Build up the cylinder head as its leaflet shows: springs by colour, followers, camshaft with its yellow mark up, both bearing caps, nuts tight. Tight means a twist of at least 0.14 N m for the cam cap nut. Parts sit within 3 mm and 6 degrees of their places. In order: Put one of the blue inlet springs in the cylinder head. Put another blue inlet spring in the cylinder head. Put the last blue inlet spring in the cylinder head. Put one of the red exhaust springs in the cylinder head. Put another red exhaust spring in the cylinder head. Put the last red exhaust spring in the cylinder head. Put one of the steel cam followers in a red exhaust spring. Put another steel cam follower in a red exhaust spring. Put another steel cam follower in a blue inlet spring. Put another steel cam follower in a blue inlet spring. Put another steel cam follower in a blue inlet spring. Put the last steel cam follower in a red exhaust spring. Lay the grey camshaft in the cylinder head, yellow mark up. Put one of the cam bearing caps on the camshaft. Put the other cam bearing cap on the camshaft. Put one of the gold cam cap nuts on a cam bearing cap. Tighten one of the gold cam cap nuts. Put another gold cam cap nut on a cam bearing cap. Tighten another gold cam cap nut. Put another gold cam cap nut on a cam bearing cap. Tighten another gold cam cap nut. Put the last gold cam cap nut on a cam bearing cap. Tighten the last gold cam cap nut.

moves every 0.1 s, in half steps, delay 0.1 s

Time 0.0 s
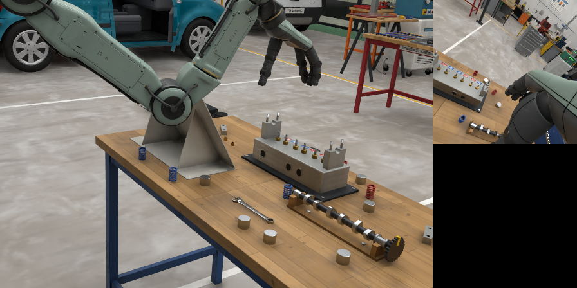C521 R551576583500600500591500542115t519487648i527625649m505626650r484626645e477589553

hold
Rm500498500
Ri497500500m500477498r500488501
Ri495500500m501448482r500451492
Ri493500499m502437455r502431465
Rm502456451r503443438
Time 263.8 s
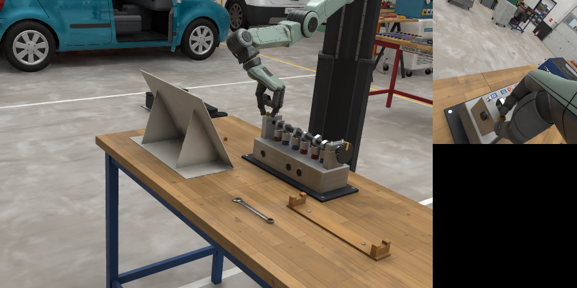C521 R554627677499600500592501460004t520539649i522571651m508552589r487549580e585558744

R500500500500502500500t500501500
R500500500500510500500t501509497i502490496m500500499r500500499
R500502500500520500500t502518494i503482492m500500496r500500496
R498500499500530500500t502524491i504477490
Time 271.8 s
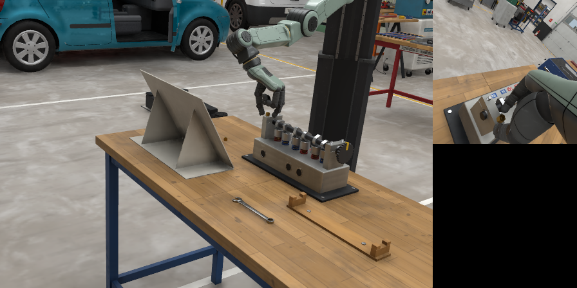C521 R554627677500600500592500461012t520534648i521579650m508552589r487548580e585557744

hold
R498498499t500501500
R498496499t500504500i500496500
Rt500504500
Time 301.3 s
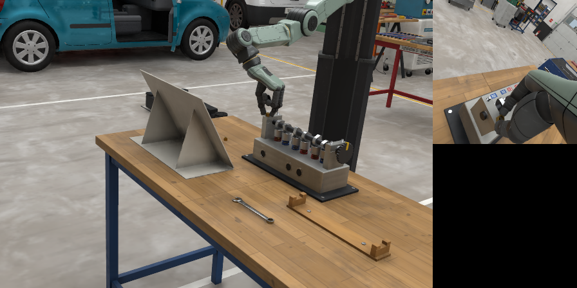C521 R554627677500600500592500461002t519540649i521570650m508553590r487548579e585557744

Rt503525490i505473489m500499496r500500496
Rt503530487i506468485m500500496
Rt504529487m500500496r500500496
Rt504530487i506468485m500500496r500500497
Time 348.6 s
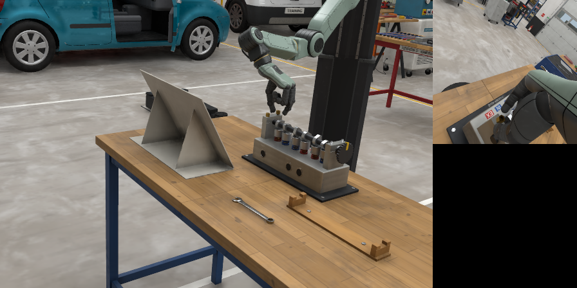C521 R564627684500600500588500453012t520534648i520579650m508552590r487549580e596578754

R500500500
hold
R497500501t499503500i500496500
R497502501
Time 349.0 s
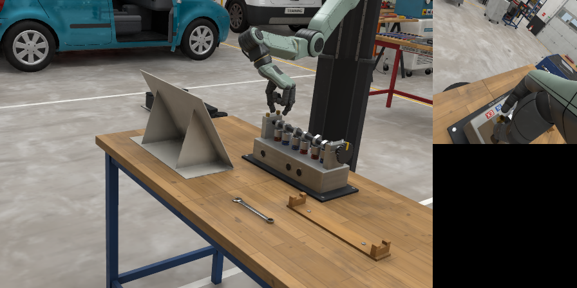C521 R564627684500600500588500453012t520534648i520579650m508552590r487549580e596578754

Rt500503500i501496500
Rt500503500i500496500
Ri500496500
Rt500503500i500496500
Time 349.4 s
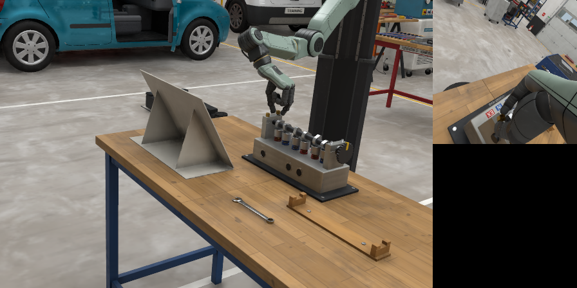C521 R564627684500600500588500453005t519539648i521573650m508553590r487549580e596578754

R500500500500508500500t500503500i500496500
R500500500500518500500t500503500i500495500
R502500501500530500500t500501500i500497499
R502500501498540499500t501509497i502489496m500500497r500500498
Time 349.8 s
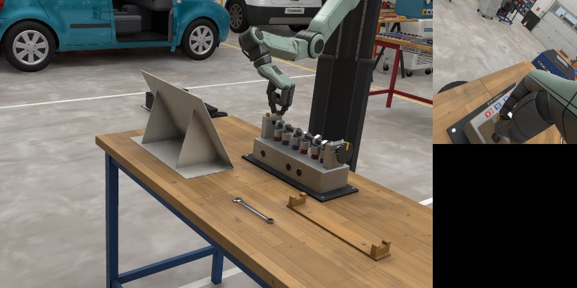C521 R564627684500600501583500445001t519541648i521570651m508553590r487549580e596579755

R499500502498546499500t502518494i503482493m500499496r500500496
R499500502500552500500t504522492i504480492
R500500500500554500500m500500496r500500496
R500498500500554500500t504521493i503479492m500500496r500500497
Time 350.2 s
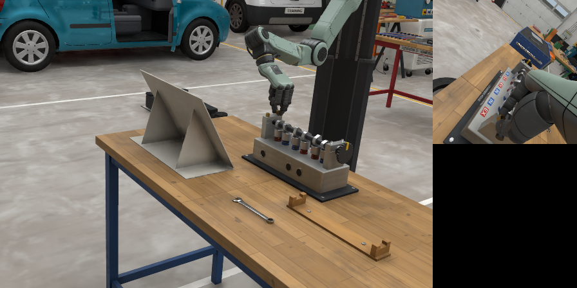C521 R563627684501600500557500418000t518542648i523568650m508552586r487549576e602588762

R500498500500554500500m500500496r500500497
R500500500499554502500m500500496r500501497
R500500500499554502500
R500498500500554500500m500500496r500501497
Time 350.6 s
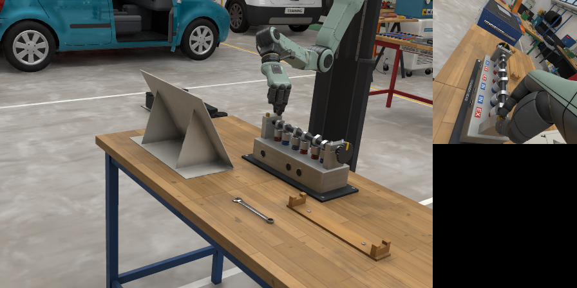C521 R563627684501600500519500402000t518542648i522568650m508552580r487549572e610595769

R499500502500554500500
R499500502499554502500t505522492m500501497r500501497
R500498500499554502500
R500498500500554500500
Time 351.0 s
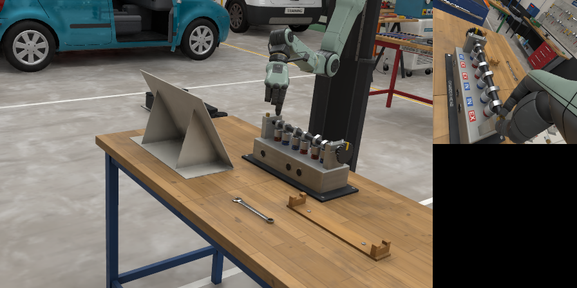C521 R563627685501600499478500403000t519542648i522568650m508553577r487551569e619601774

R500498500500554500500
R500498500501554503500
R502498501501554503500
R502498501500554500500
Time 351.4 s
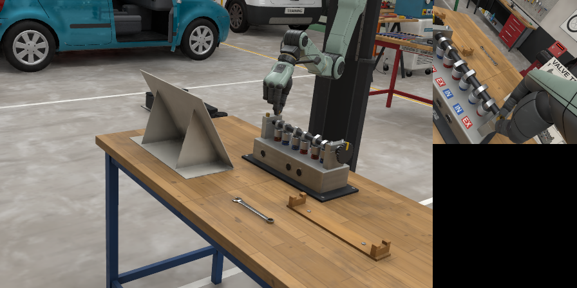C521 R563627685500600499440499420000t519542648i522568650m508553576r487551568e625603775

R502498501500554500500
R500498500502554501500
R500498500502554501500
R501498498502554501500
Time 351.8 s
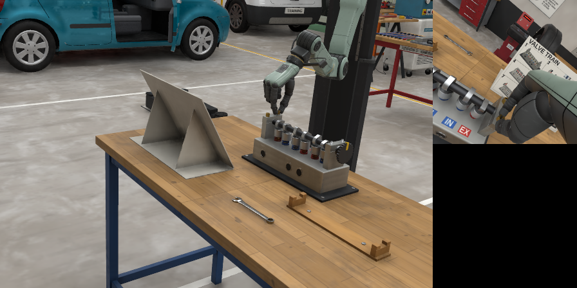C521 R563627685500600499413499451000t519542648i522567650m508553576r487551568e629603773

R501498498502554501500
R500498500503554499500
R500498500503556499500
R501498498502556501500
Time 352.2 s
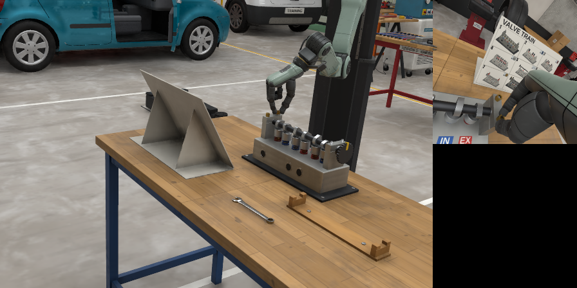C521 R563627686500600499400500491000t519542648i522567650m508553576r487551568e629600766

R501498498502554501500
R500498500501554498500
R501498498501550498500
R501498498503544499500
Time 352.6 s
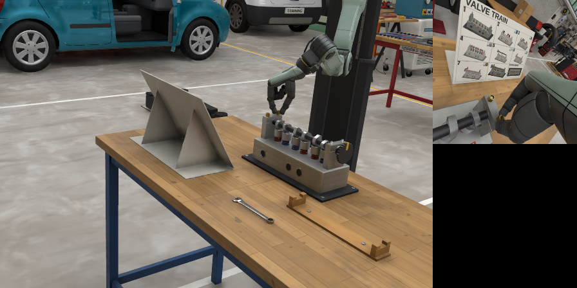C521 R564627686499600499405500532000t519542648i522568650m508553576r487551568e628595757

R501498498503536499500
R501498498501526498500
R501498498501514498500
Rt507522492m500501499r500501499
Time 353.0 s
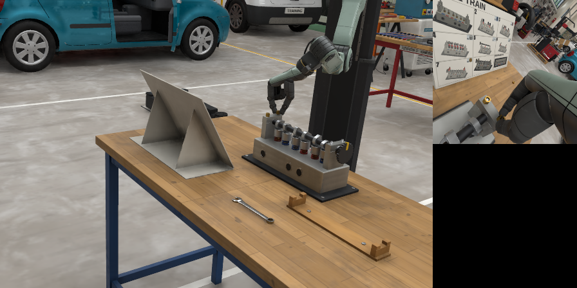C521 R564627686499600499416499554000t518542648i522568650m508553576r487551568e626590750

hold
hold
Rt503512496i502489496
Rt499501500i500499500
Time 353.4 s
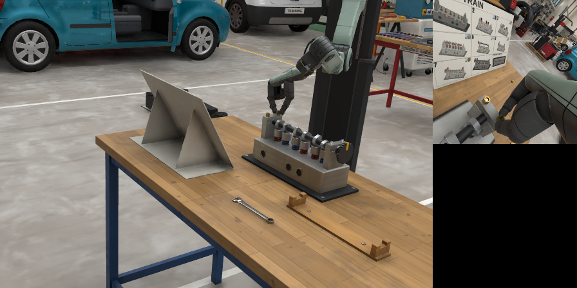C521 R564627686499600500416499554000t519542648i522568650m508554575r487552567e625590749

Rt499500500i500501500m500499500
Rt500499500
Ri500500499
Rt501499500i500500499
Rt500496500i499504500
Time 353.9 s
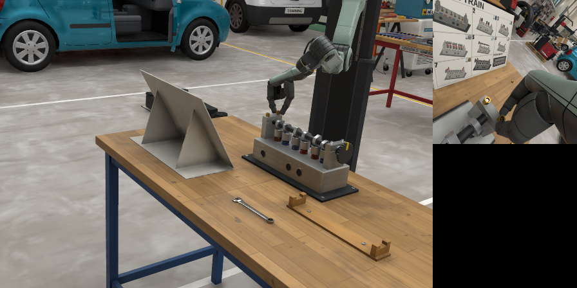C521 R564627685499600500416500554003t518540648i521570650m508553576r487552567e625589749

Rt501493500i499509500m500500502r500498505
Rt501495500m500499509r500498506
Rt501498500m500499507r500499508
Ri500501500m500498506r500499507
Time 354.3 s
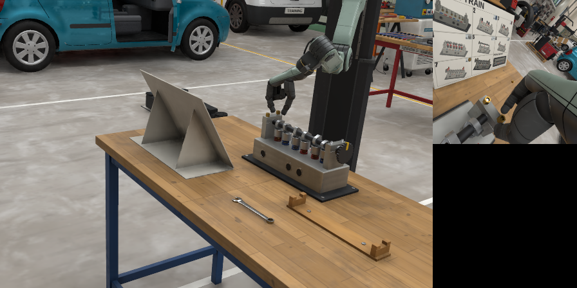C521 R564627685500600500416500554012t519534648i521578650m508553579r487550571e625589749

Ri500499500m500499505r500499506
R500500500500494500500
R500500500500480500500
R500500500500466500500m500501502
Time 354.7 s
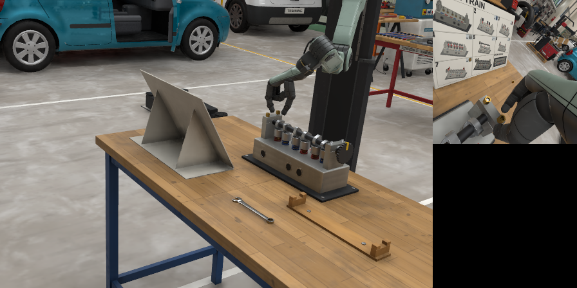C521 R564627685500600500415500553012t519534648i521579650m508551587r487549579e625590749

R499500502500450500500
R499500502500436500500m499501502
R499500502498426499500
R498500499498422499500
